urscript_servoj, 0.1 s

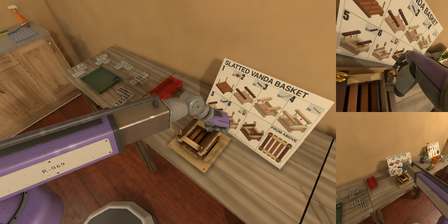R joints 28 79 128 -16 -46 26, 663 -347 880, -2 1 -100, 69 -72 -2, 5, tips 17 31 105, 18 65 105, 6 36 87, -9 32 78, -18 32 70. Torso joints 697. Base. Camera 228 -480 1485, 51 45 -73, 54 -83 -14
servoj([0.4846, 1.3819, 0.128, -0.2743, -0.7991, 0.4545])
rq_move(241)
set_thumb([0.017, 0.031, 0.105])
set_index([0.018, 0.065, 0.105])
set_middle([0.006, 0.036, 0.087])
set_ring([-0.009, 0.032, 0.078])
set_little([-0.018, 0.032, 0.070])
set_torso([0.697])
set_base([0.000, 0.000, 0.0000])

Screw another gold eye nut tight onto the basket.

servoj([0.5686, 1.3800, 0.131, 0.1764, -0.7541, -0.2864])
rq_move(211)
set_thumb([0.017, 0.023, 0.105])
set_index([0.017, 0.073, 0.105])
set_middle([0.006, 0.036, 0.088])
set_base([0.000, 0.000, -0.0001])
